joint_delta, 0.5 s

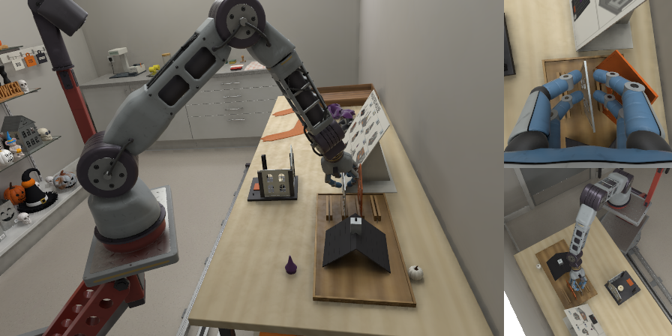R joints -2 48 105 88 19 -52, 836 104 124, 41 35 -84, 83 -53 18, 16, tips 18 -16 146, 18 16 146, -18 16 146, -18 -16 146. Torso joints 558. Base. Camera 358 -757 702, 18 87 -46, 96 -26 -12

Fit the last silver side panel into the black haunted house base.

R500518496542500456500t500500500i500501500m500501500r500500500 B500500500
